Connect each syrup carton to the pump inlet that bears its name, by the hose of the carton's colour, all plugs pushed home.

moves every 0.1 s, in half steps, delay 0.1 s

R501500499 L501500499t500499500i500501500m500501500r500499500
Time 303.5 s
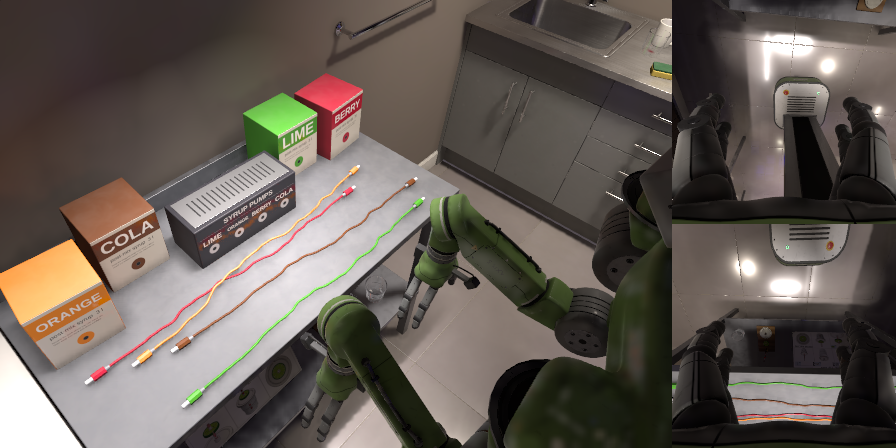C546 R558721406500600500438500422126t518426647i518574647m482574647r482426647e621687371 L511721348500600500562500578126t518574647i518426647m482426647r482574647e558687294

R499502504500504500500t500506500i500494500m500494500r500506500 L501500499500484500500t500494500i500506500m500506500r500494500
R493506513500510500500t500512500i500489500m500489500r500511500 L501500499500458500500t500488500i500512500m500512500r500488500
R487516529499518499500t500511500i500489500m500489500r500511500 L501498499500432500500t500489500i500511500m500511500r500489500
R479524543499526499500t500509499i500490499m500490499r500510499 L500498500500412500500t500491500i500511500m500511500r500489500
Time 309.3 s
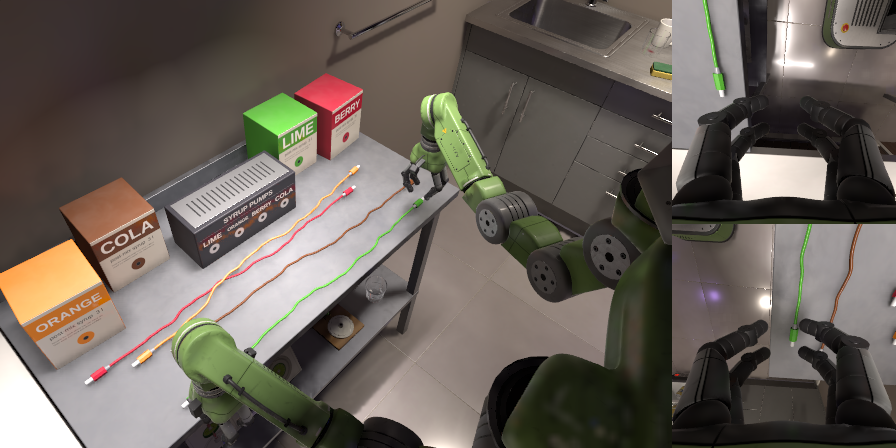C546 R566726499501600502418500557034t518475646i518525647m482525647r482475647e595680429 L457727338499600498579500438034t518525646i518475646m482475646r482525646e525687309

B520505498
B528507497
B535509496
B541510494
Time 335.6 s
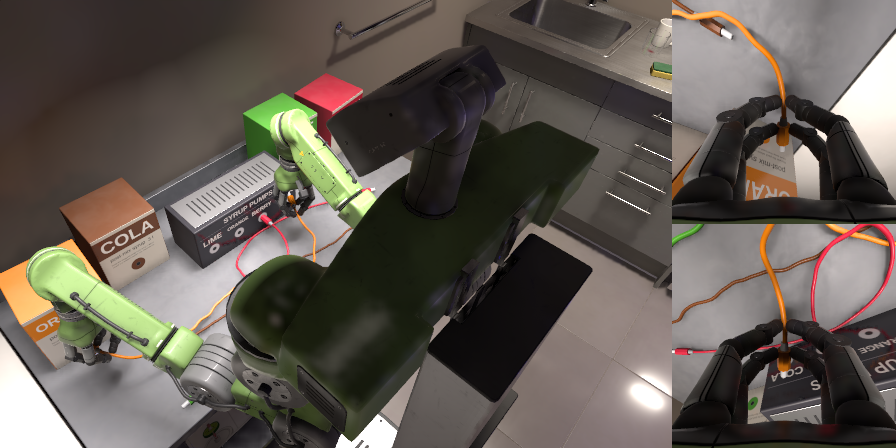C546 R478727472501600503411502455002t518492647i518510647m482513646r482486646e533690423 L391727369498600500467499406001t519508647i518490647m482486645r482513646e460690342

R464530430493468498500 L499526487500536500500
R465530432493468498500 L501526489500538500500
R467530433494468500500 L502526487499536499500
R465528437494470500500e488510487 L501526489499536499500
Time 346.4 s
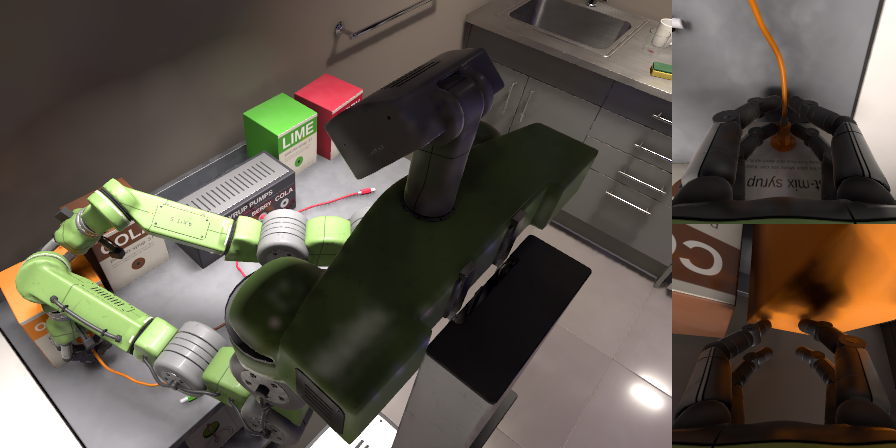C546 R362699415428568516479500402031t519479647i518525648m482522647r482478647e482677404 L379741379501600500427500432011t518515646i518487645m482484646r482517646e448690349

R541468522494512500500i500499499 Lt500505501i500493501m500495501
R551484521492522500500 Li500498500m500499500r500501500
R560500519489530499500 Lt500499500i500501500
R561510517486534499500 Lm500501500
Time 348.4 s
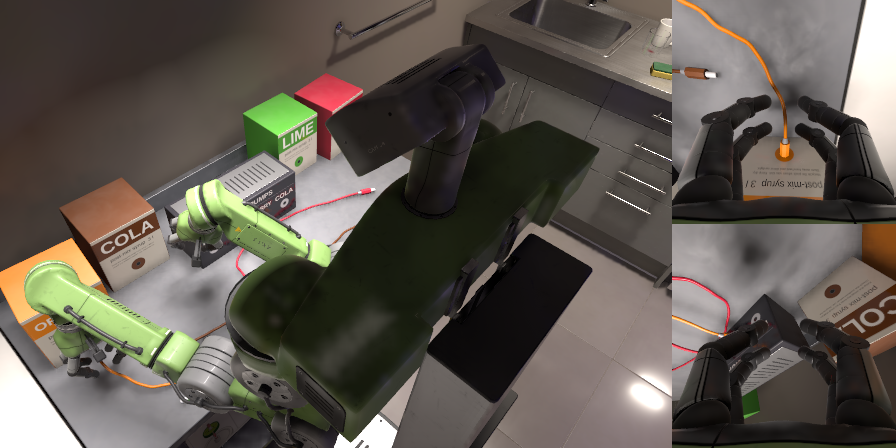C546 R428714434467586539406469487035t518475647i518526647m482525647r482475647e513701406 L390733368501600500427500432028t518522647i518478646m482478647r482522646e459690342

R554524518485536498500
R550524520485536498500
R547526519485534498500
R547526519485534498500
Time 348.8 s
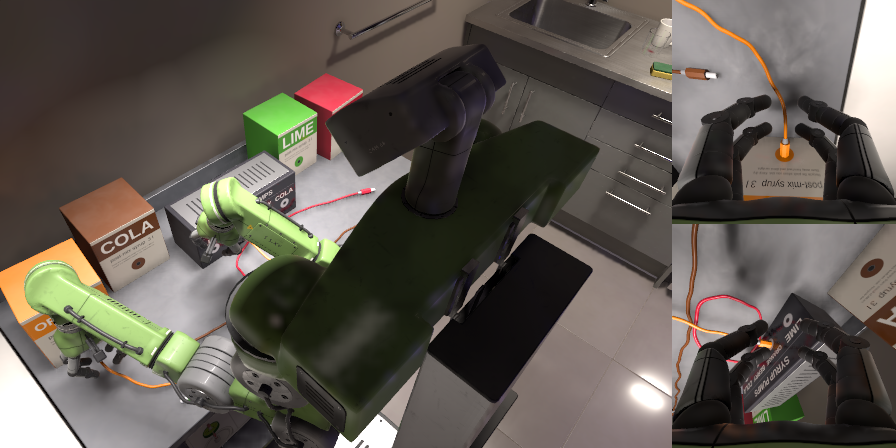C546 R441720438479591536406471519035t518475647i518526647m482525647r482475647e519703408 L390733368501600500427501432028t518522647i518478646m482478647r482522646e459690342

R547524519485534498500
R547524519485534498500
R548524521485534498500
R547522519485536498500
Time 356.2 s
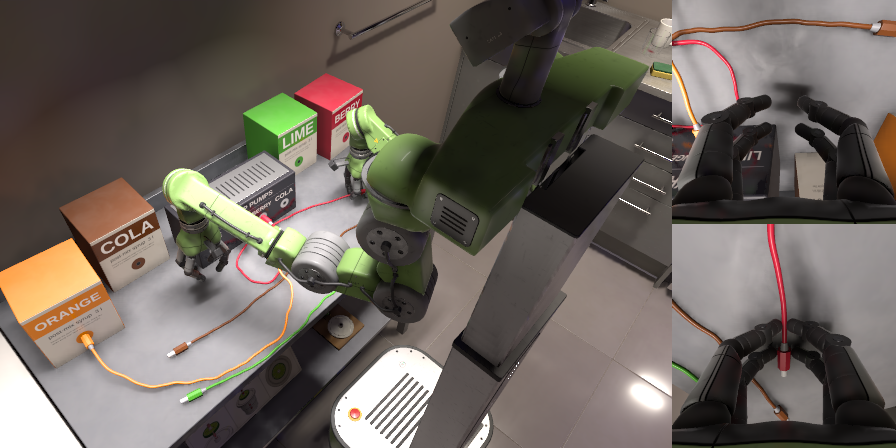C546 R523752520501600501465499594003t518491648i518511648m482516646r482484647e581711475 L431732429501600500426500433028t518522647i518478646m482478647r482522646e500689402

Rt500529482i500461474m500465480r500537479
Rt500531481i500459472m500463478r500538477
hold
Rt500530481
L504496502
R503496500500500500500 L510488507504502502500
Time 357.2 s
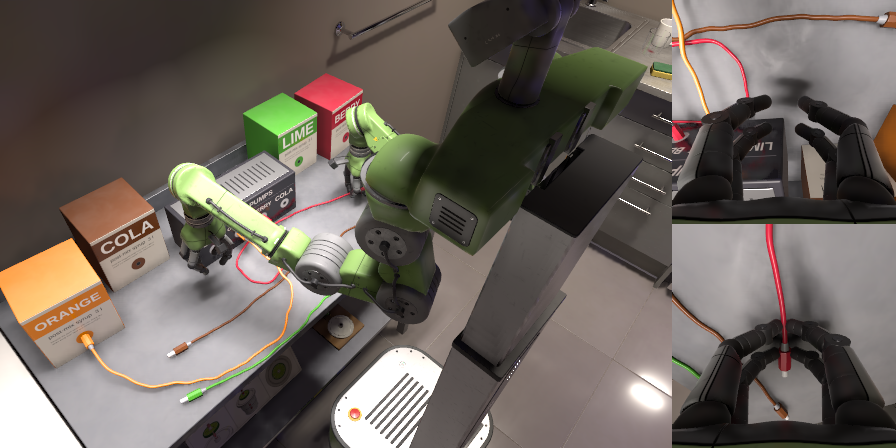C546 R523749520501600501465500594002t518492647i518509647m482514646r482487646e581710475 L434728433498600505423501436028t518522647i518478646m482478647r482522646e503691401

R494448514500484500500 L545444557518514508500
R502450528499476499500 L540454569514510506500
R511458539499470499500 L534466578513506505500
R518462546499466499500 L534472583510504505500
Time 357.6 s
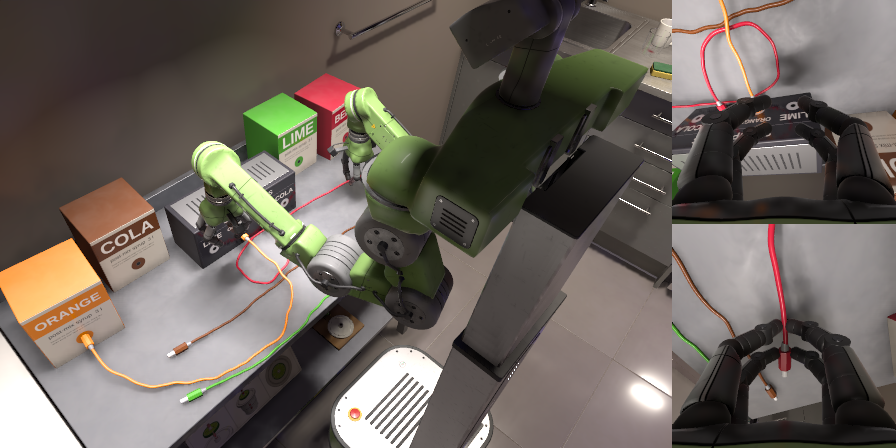C546 R522738522501600501455499589002t518492647i518509647m482514646r482487646e578704478 L443716445491598518417503444028t518522647i518478646m482478647r482522646e508691402

R521462546500464500500 L534472586508504503500
R521460546500464500500 L534476586508504503500
R520460545501464499500 L532476585510502505500
R520462542501464499500 L532476585510502505500
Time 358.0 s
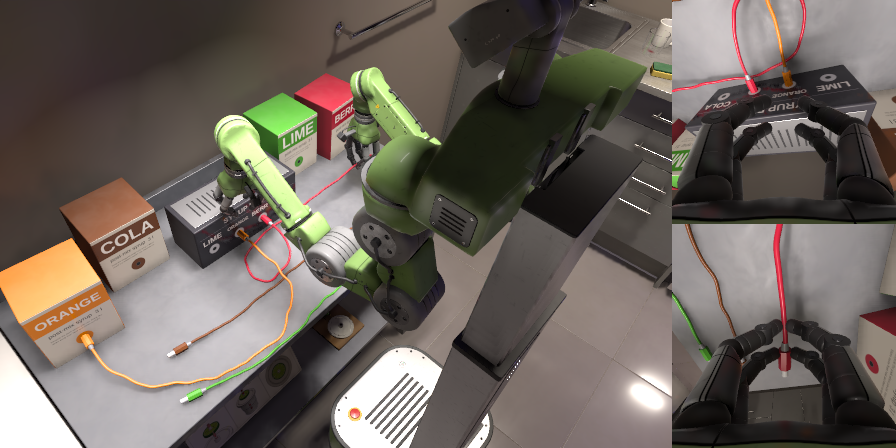C546 R526729534501600501430500572002t518492647i518509647m482514646r482487646e577693483 L450710467489596525415504447028t518522647i518478646m482478647r482522646e507692411

R518466540501464499500e497482511 L532476585508504503500e497490538
R514474533500464500500e495496513 L532474585507504504500e500482538
R512482524500464500500 L532474585508502506500e498488542
R511490517499464499500e498492507 L532476585510502505500e497494547
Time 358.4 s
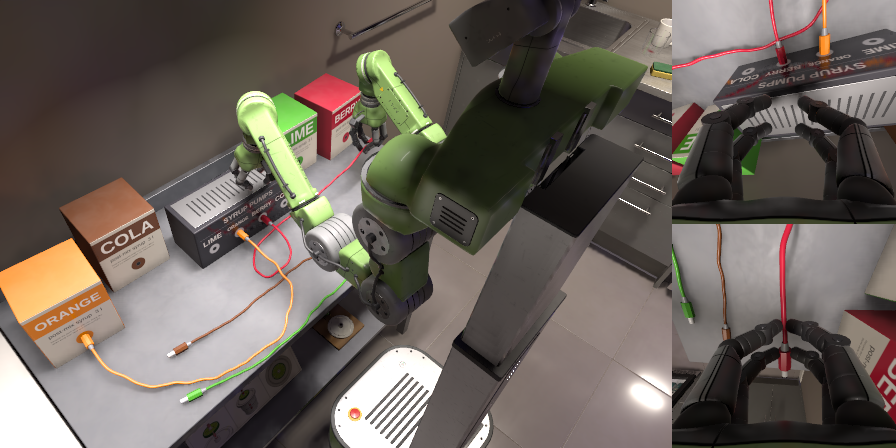C546 R529723541501600502415500553002t518492647i518509647m482514646r482487646e576689487 L456705483487595529414504449028t518522647i518478646m482478647r482522646e507690417

R508496512499462499500 L532476585510504505500
R507498510499464499500 L531476586510504505500
R508496512500464500500 L531476586510504505500
R510496510499464501500 L531476583510502505500
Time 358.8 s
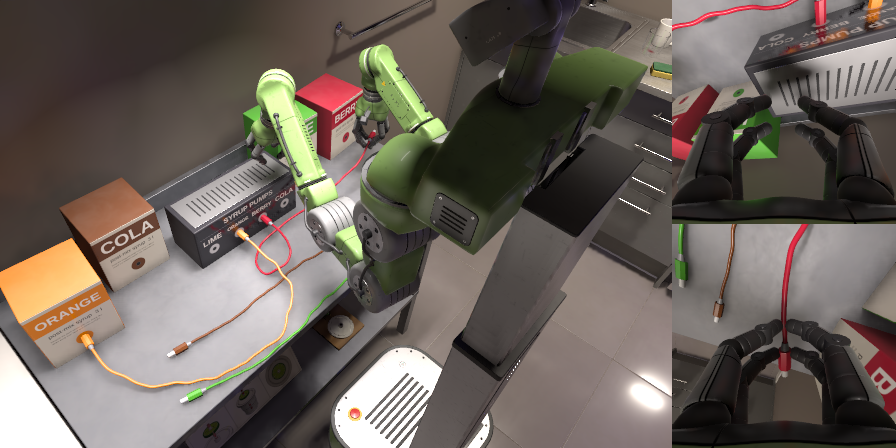C546 R531722545501600501403501525002t518492647i518509647m482514646r482487646e576686489 L464700505484592536413504451028t518522647i518478646m482478647r482522646e507688431

R508496509499464501500 L531476583510504505500
R508498509500464500500 L528482586511504506500
R508500509500464500500 L527488587512506508500
R508504509499464499500 L527492587514506509500
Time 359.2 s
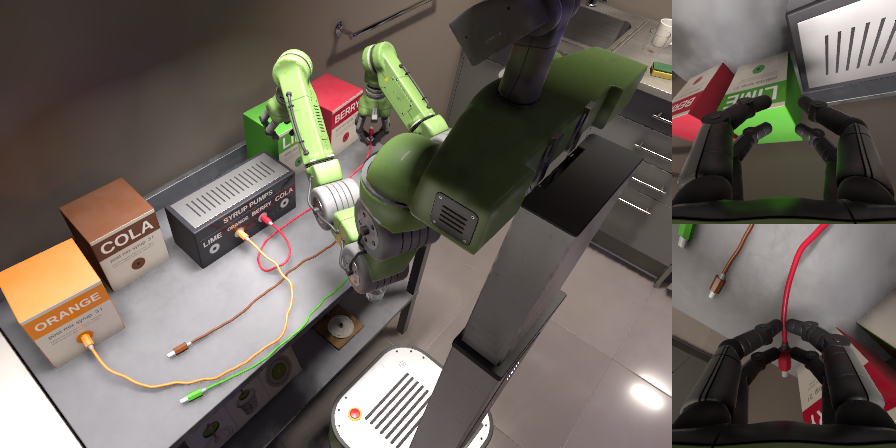C546 R533722548501600500400501497002t518492647i518509647m482514646r482487646e577685490 L470696524482589542411504454028t518522647i518478646m482478647r482522646e508685442

R508510509500464500500 L524494587515506508500
R510516510499464501500 L524496587517508509500
R511520512499464501500 L524498587517508509500
R510524510500464500500 L524498590517508509500
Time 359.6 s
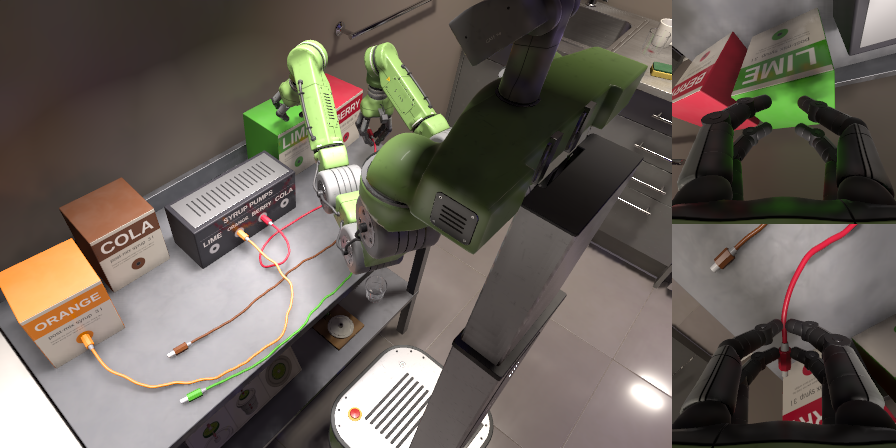C546 R534725551501600499404500470002t518492647i518509647m482514646r482487646e577685491 L476695544480584551409503459028t518522647i518478646m482478647r482522646e511683451

R510524510500464500500 L522496589517508509500
R510522510500464500500 L521496587515506508500
R510522510500464500500 L522498586515506508500
R511524509500464500500 L522498583515508508500
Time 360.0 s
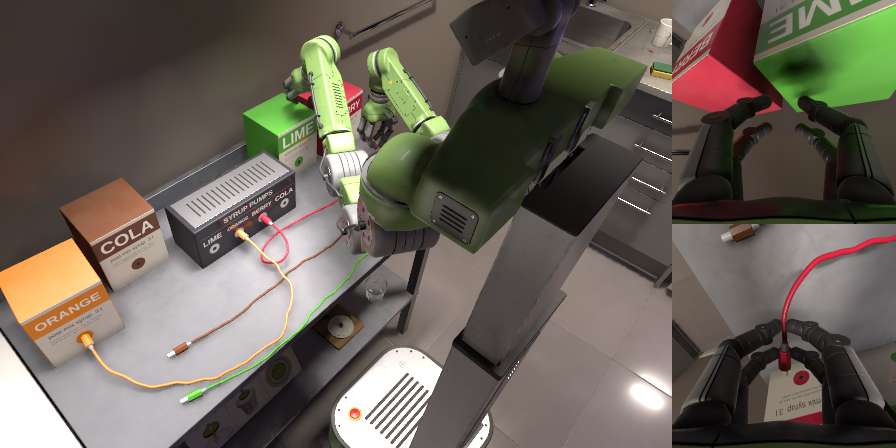C546 R536730553501600499414500449002t519492647i518509647m482514646r482487646e578687492 L481694562478578559407502463028t518522647i518478646m482478647r482522646e513679458

R511524509500464500500 L520502577515508508500
R510524510500464500500 L515508560512504508500
R505522512500466500500 L509518539510502505500
R495522515500474500500e491496517 L502526517e500502506
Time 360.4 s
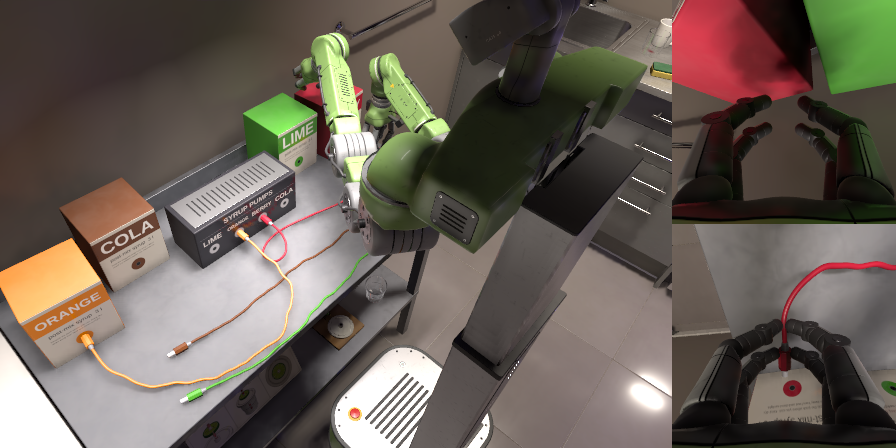C546 R538736556501600498434499425002t519492647i518509647m482514646r482487646e578689493 L486695581477571567405500467028t518522647i518478646m482478647r482522646e515672466

R484520518501482499500 L499532501
R478516518 L496536496
R478510515 L497534494
R486504508501500501500 L499526496
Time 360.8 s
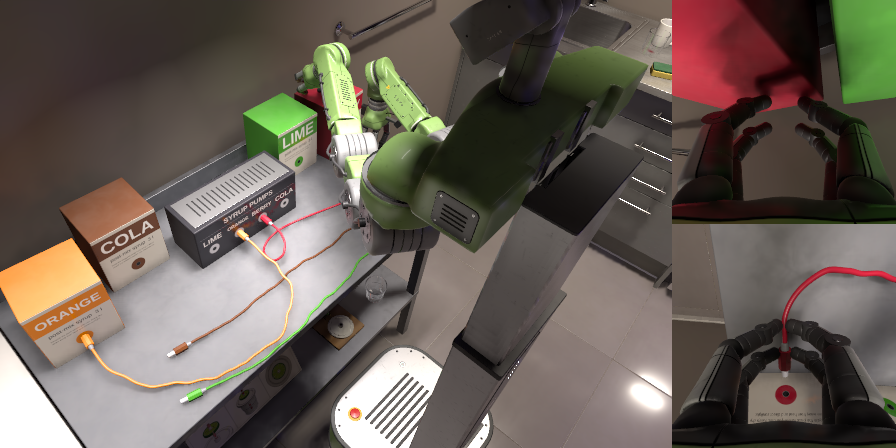C546 R535740561502600498442500418002t519492647i518509647m482514646r482487646e575688498 L486701582477569568405500468027t518522646i518478646m482478647r482522646e516675465

R491502503 L499530496i500500501
L499532496
hold
Lt501499500
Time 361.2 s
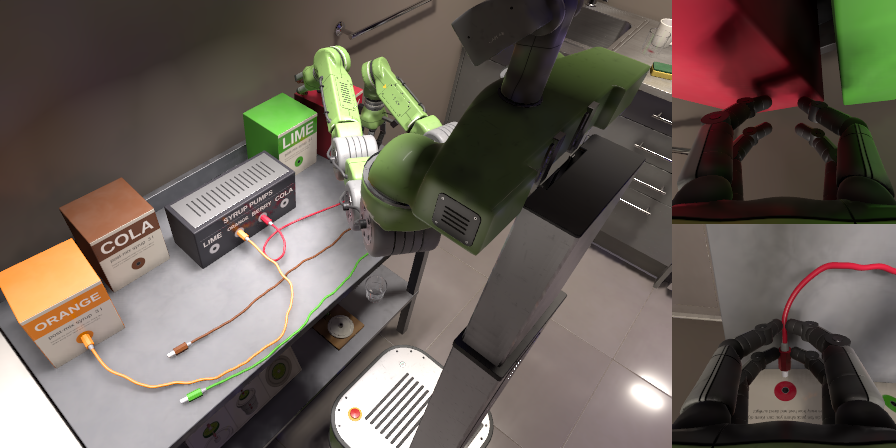C546 R534741561502600499442500418002t519492647i518509647m482514646r482487646e574688498 L486701582476568569405500468027t518522646i518479646m482478647r482522646e516675465

Li500499502
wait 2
R499500501 Li500498502
R497500500
R497500500 Lt501498501
hold
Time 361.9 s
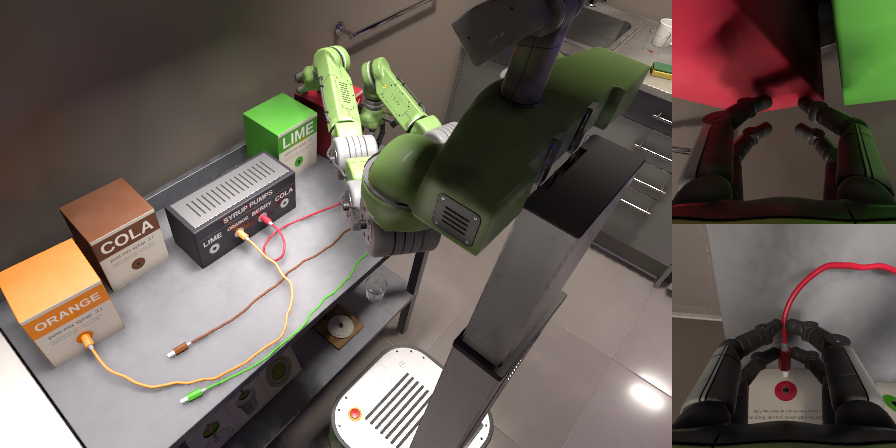C546 R533741561501600499442500418002t519492647i518509647m482514646r482487646e574688499 L486701582477568569405500468027t518522646i518479646m482478647r482522646e515675465

Li500497502
hold
R496500501 Lt502499500
R490500507499500499500
R483500511
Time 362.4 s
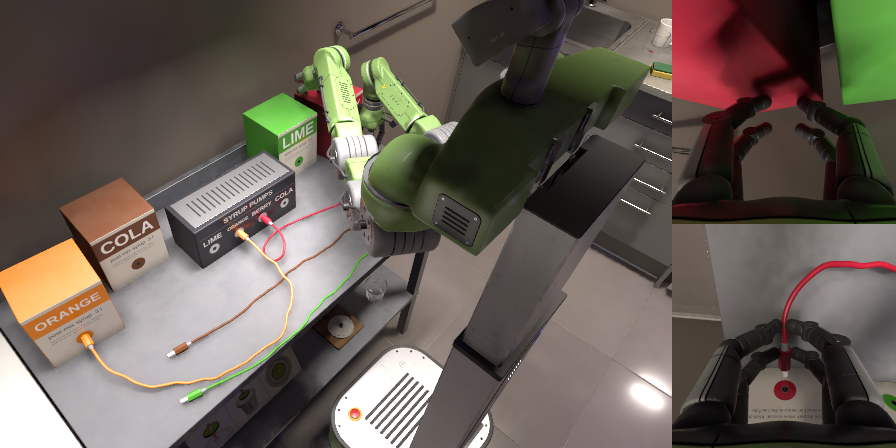C546 R533741562502600499442500418002t519492647i518509647m482514646r482487646e574688499 L486701582477568569405500468027t518521647i518478647m482478647r482522646e515675465

R477500516499500499500 Lt502500499
R475500515
R480500513
R483500511500500500500
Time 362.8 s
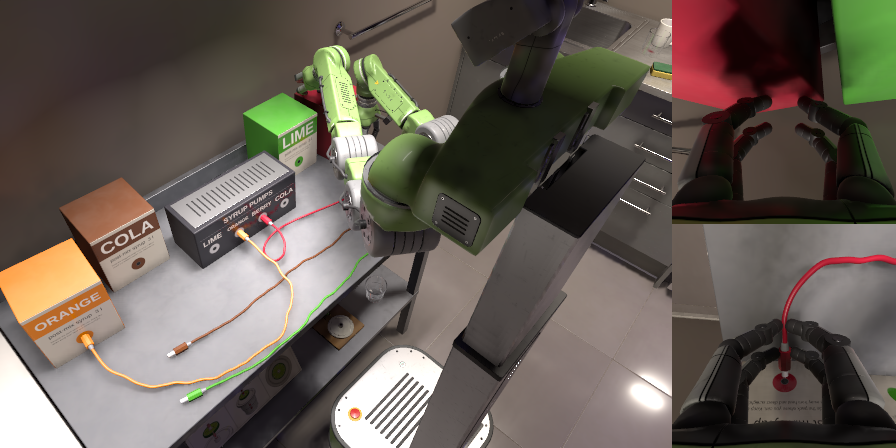C546 R528741565503600498442500418002t519492647i518509647m482514646r482487646e569686504 L486701582477568569405500468027t519522646i518479646m482478647r482522646e515675465

R484498509
R487500509
R490500507 Li500496502
R493500504
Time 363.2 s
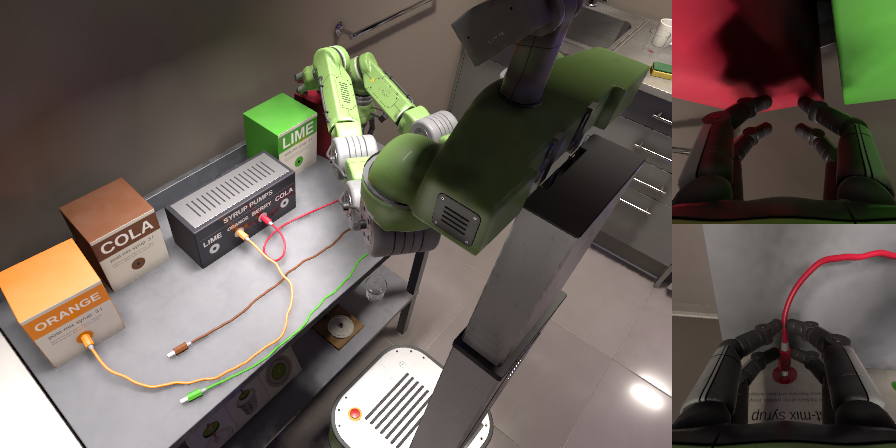C546 R525741567503600497442500418002t519492647i518509647m482514646r482487646e567685506 L486701582477568569405500468027t519522646i518479646m482478647r482522646e515675465

Lt501498500
L499532496496500498500
hold
Li500495502
R493500504
R484498509
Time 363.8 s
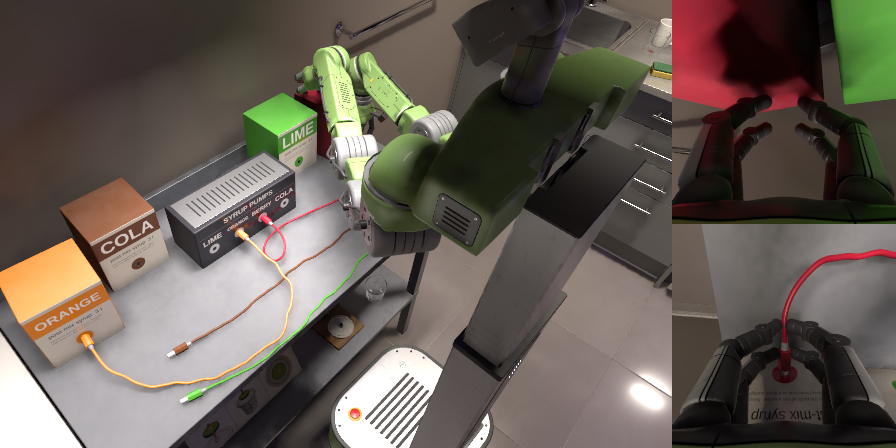C546 R525741567503600497442500418002t519492647i518509647m482514646r482487646e567685506 L486701582477568569405500469027t519522646i518479646m482478647r482522646e515675465

R480498513
R478498515
R477498516 Lt501498500
R478500515
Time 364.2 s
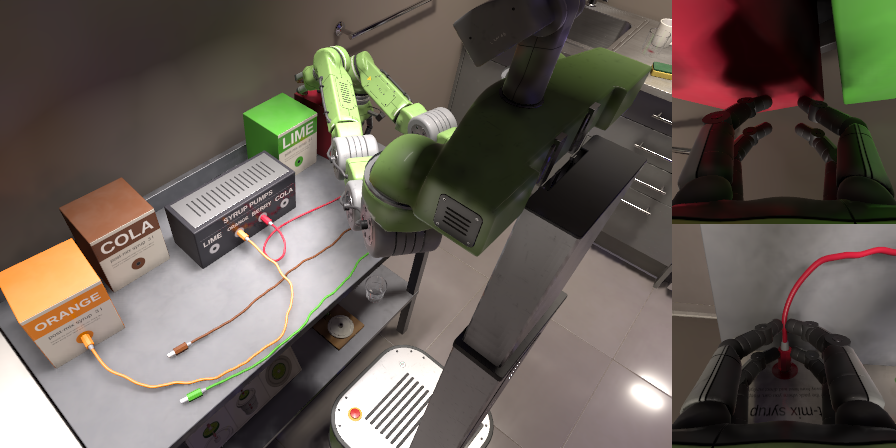C546 R523741569503600497442499419002t519492647i518509647m482514646r482487646e565684508 L486701582477568570405500468027t519522647i518479646m482478647r482522646e515674465

R478498515 Li500494502
hold
Li500493502
hold
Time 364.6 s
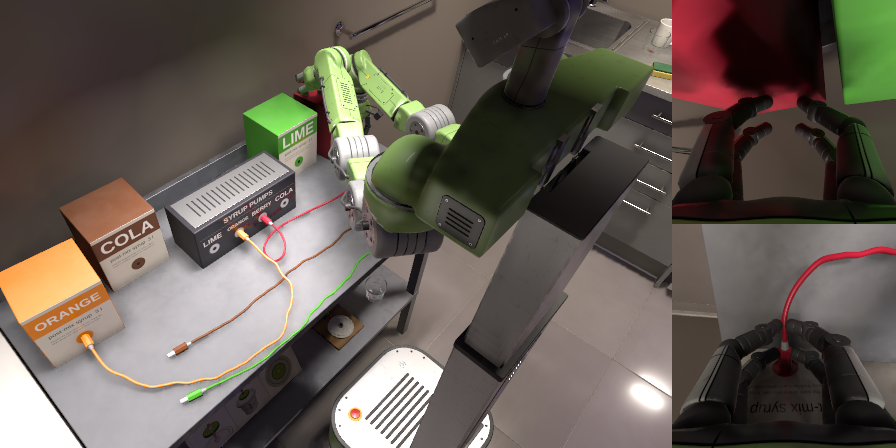C546 R522741570503600497442499419002t519492647i518509647m482514646r482487646e564683510 L486701582476568570405500468025t519521647i518480646m482478647r482522646e515675465

Li500492502
R486498505
R487500504 L499528499496500498500i500492502
R490500504500500500500t500527483i500463475m500466480r500534480 L499520499
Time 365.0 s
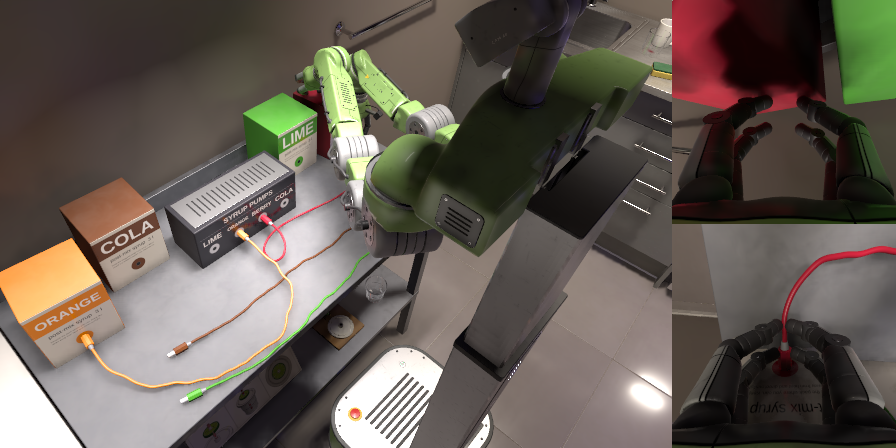C546 R522741570503600497442500419002t519492647i518509647m482514645r482487646e564683510 L486701582476568570405499468025t519521647i518479646m482478647r482522646e515675465

R494500503t500513491i500479487m500480490r500520490 L501510499499500499500t501500500i500491502
R497500500t500495498i500502498m500499499r500500499 L500498497500500500500
R499500499t500487499i500513500m500508501r500491501 L495480491
Rt500486500i500515500m500509501r500491501 L485466478500496500500t500504500i500491501m500497500r500503501
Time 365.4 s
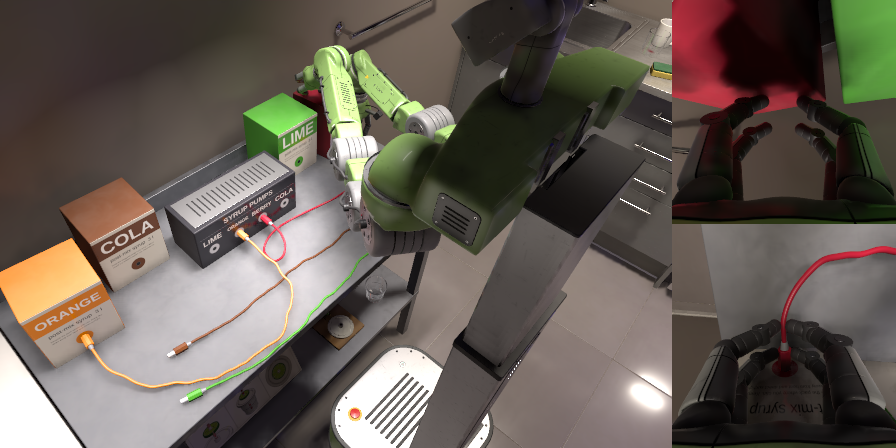C546 R522741570503600497442499418010t519486646i518512646m482516646r482484646e564684509 L486700582476568569405499468033t519521647i518472648m482478647r482522646e515675465

Rt500490501i500513501m500508501r500491501 L476460457500492497500t499504500i500500499
R503496494t500498501i500504501m500503501r500497501 L470468435499486493500i500504498r500503500
R505496493499500499500 L463480417499480490500
R503498494t500501500i500498500m500499500r500501500 L460494407496474487500
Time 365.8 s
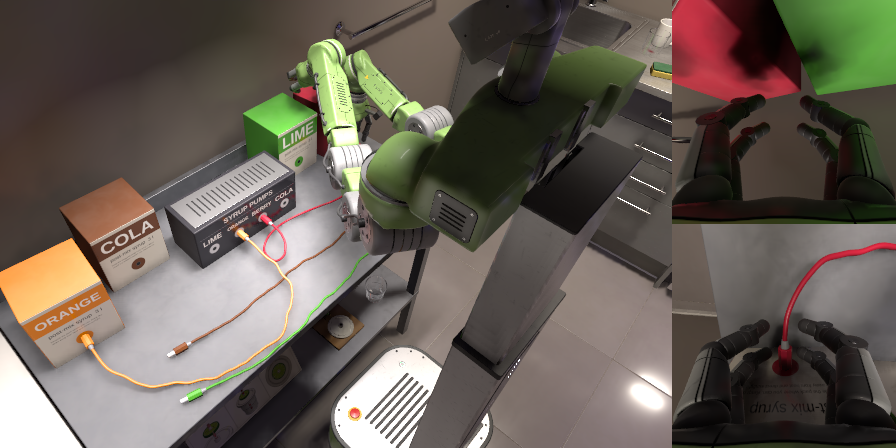C546 R522741570503600497442499419030t519478647i518523647m482523647r482477647e565684509 L479694570473569567409504459036t519525647i518473647m482475647r482525647e514681459

L457502401496472484500i500502500
L457504401496470484500
R500496497 L457506401495470486500
R502488496 L460504401495470486500
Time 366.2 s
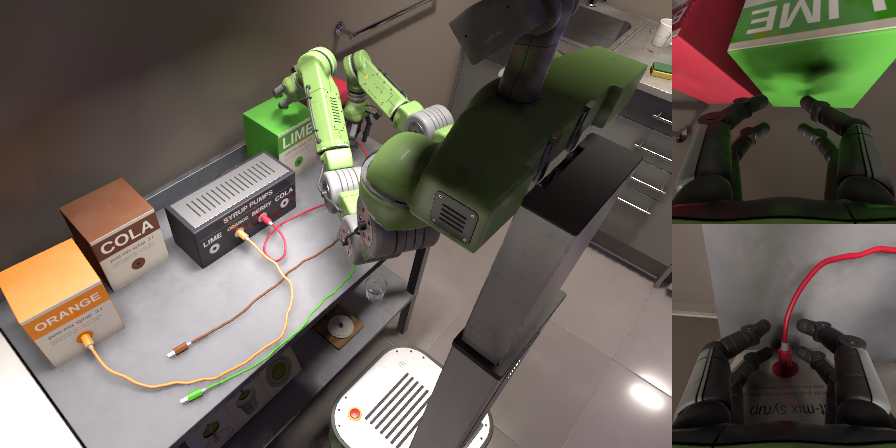C546 R522741570504600496442499419028t519478647i518522647m482522647r482478647e565683509 L470695549468574559420512441034t519525647i518475647m482475647r482525646e511689450

R506478495 L458504399495470486500
R510472490t500497500i500503500m500503500r500497500 L458502399495468486500
R516470485500502500500 L458502399496468484500
R520472484500506500500 L456504399496470484500
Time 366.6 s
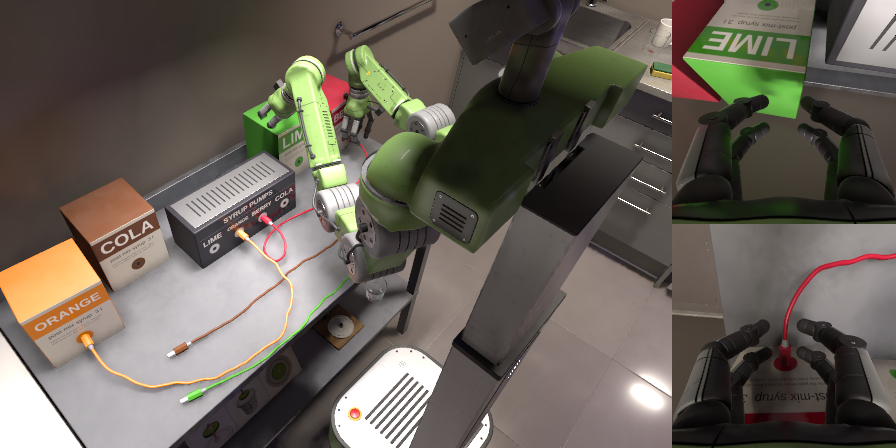C546 R523737569503600497442499419031t519476647i518523647m482524647r482477647e566682508 L463695531464578551434518427034t519525647i518475647m482475647r482525646e509693443

R522476482500512500500 L456504399493470484500
R521484481501518499500 L457504401493470484500
R519492482503524500500 L458504399495470486500
R518498484501526501500 L458504399495470486500
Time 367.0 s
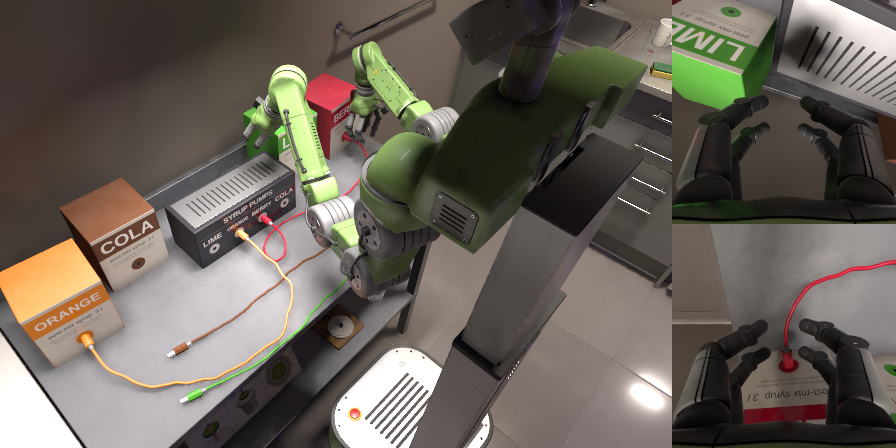C546 R528733566503600497434500425034t519475647i518525647m482525647r482475647e569682505 L454696510463583542454522414034t519525647i518475647m482475647r482525646e506695434

R516498485501528501500 L456504399496468484500
R515496484503528500500 L457506401496468484500
R516498482501528499500 L461510400495470483500
R516498479500528500500 L468516398495470483500
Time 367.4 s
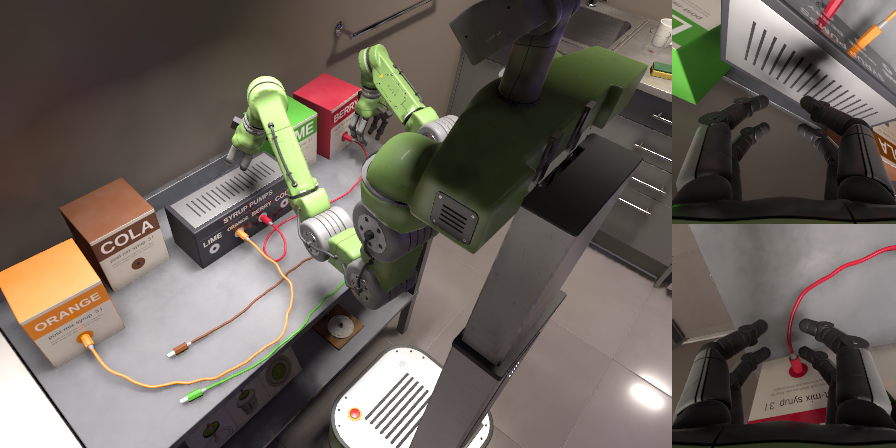C546 R532732562502600499418501443034t519475647i518525647m482525647r482475647e573686500 L444698486466589531479525405034t519525647i518475647m482475647r482525646e502695423

R514500474501528501500 L474524399496470484500
R513502464503528500500 L480528399495470486500
R509506454500528500500 L484532398496470484500
R506508448499528499500 L485534396496470484500
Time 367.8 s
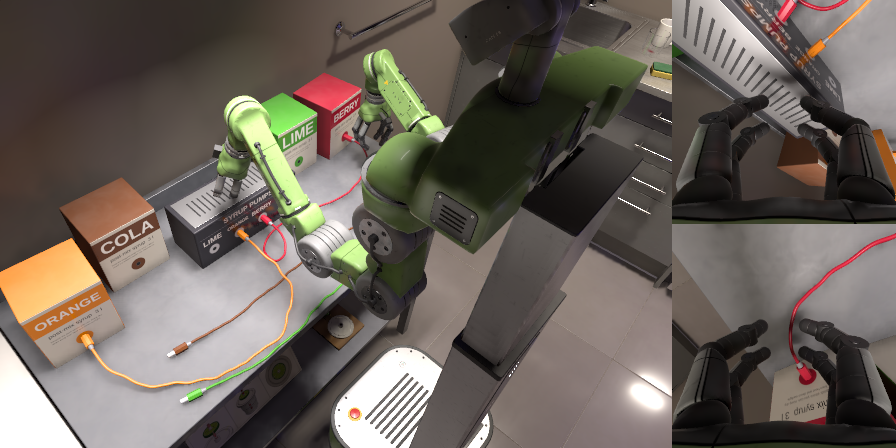C546 R534733556501600500409501459034t519475647i518525647m482525647r482475647e575689496 L440703467469592523500524403034t519525647i518475647m482475647r482525646e502696416

R506508445499528499500 L484536398496468484500
R506508445499526499500 L485536399496470484500
R506508448500526500500 L485536399496470484500
R506508448500528500500 L487534400496470484500
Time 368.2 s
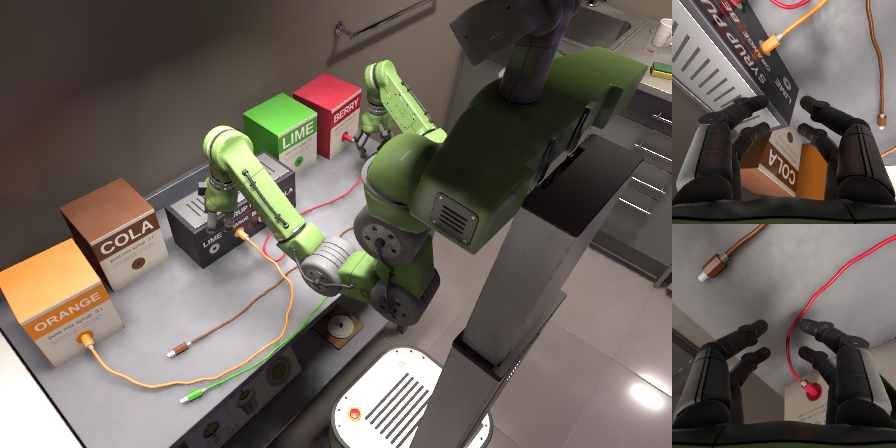C546 R535735545501600500402501479034t519475647i518525647m482525647r482475647e579693487 L437711445476596516524522405034t519525647i518475647m482475647r482525646e504698406

R508508447499528499500 L487534400496470484500
R508508444499528499500 L487534400496470484500
R508508441500528500500 L487534400496470484500
R508508438500528500500 L487534400496470484500
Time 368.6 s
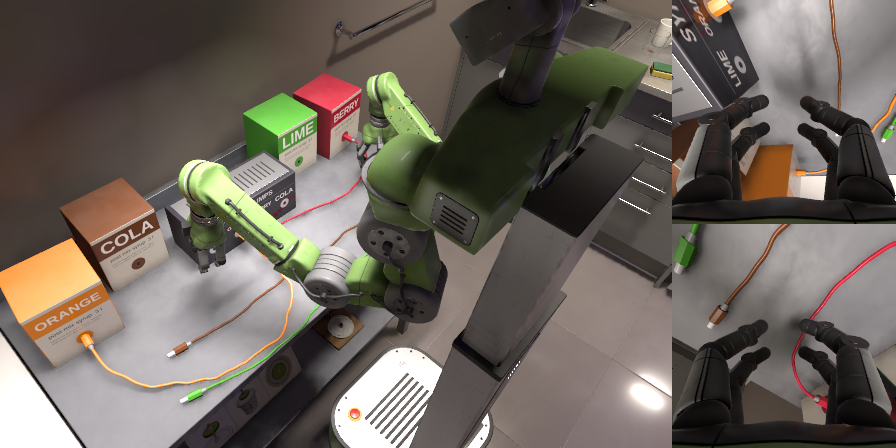C546 R536737531501600500400501503034t519475647i518525647m482525647r482475647e585698477 L433720421486599509549515414034t519525647i518475647m482475647r482525646e506697397

R509508437500528500500 L488534402498472486500
R511506435500528500500 L494532402496474487500
R511506435500528500500 L502530402496476490500
R511506435500528500500 L513528403496480493500
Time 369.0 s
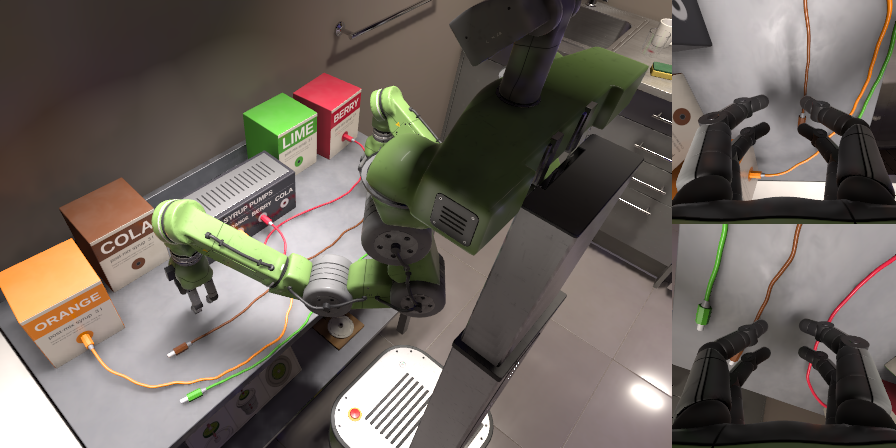C546 R538738519501600501402501521034t519475647i518525647m482525647r482475647e590701470 L431726402494600506565508424034t519525647i518475647m482475647r482525646e505696393

R511506435499528499500 L526526405496486496500
R512508437499526499500 L535524405494490497500
R512508437500526500500 L539524407493490498500
R511506441500526500500 L540524405494490500500
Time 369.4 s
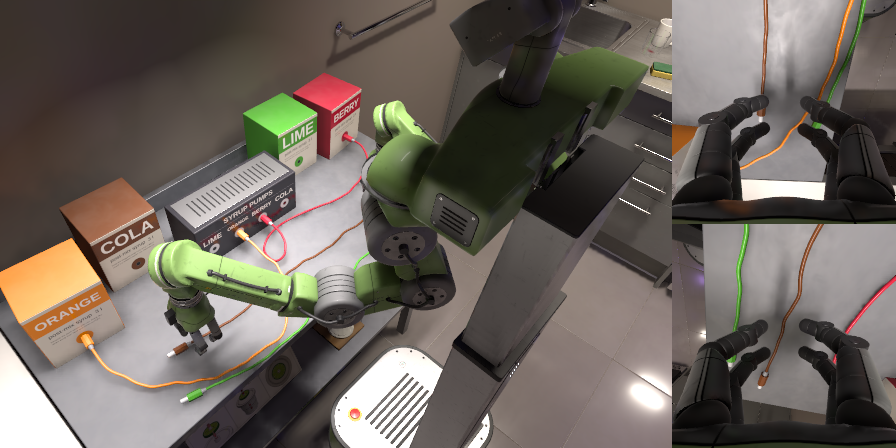C546 R540740504501600502410500543034t519475647i518525647m482525647r482475647e598704462 L438733379497600503573504432034t519525647i518475647m482475647r482525646e510699387

R509504451500522500500 L540524405496492498500
R506504465500516500500 L537524408496492498500
R504502480 L536522412493492498500
R503500492497504500500 L531520425494492497500
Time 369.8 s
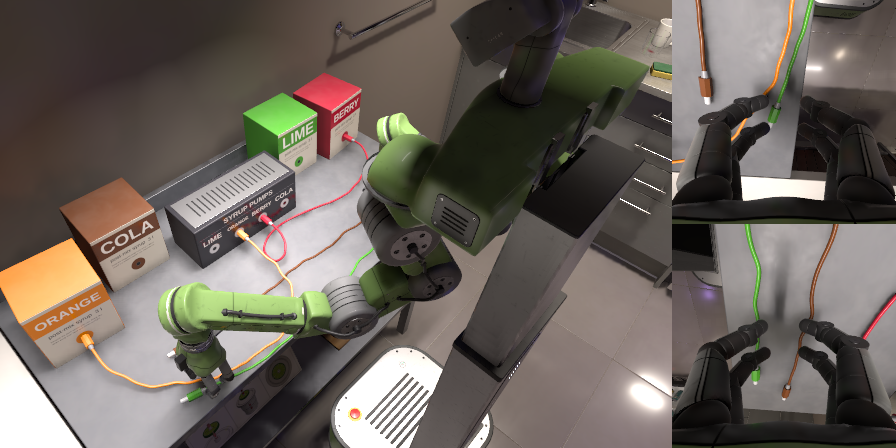C546 R541740496501600502416500554034t519475647i518525647m482525647r482475647e603706459 L446738358498600500578502437034t519525647i518475647m482475647r482525646e515703384

L523514446
R503502500500500500500 L514508468497498500500
L508500488
R501500501
